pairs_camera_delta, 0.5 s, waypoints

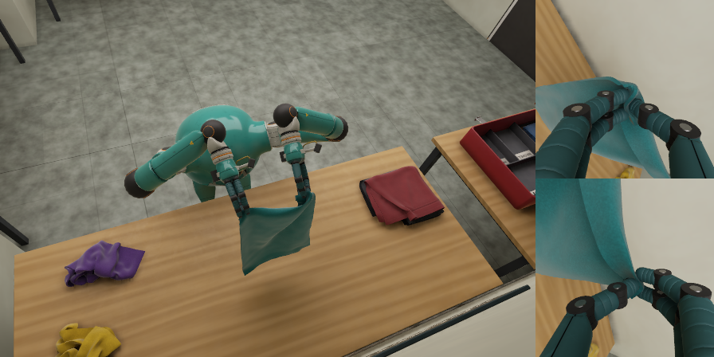R -72 90 956, 35 94 -3, 13 -8 -99, 0, tips 0 7 141, 12 20 145, -12 20 146. L 106 40 1005, 23 97 -5, -22 0 -97, 0, tips 0 13 146, 12 -3 147, -12 -2 146. Base. Camera 2130, 8 -55 -83

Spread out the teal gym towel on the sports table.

R: position x=+2 y=-1 z=+1 rotation rx=-0.1 ry=-0.1 rz=+0.1 thumb thumb_x=+0 thumb_y=+19 thumb_z=-13 index index_x=+0 index_y=-18 index_z=-7 middle middle_x=+0 middle_y=-19 middle_z=-8 | L: position x=+2 y=-1 z=+1 rotation rx=-0.1 ry=+0.0 rz=+0.1 thumb thumb_x=+0 thumb_y=-15 thumb_z=-7 index index_x=+0 index_y=+13 index_z=-6 middle middle_x=+0 middle_y=+10 middle_z=-5 | base forward=-22 left=+58 turn_left=+0.1
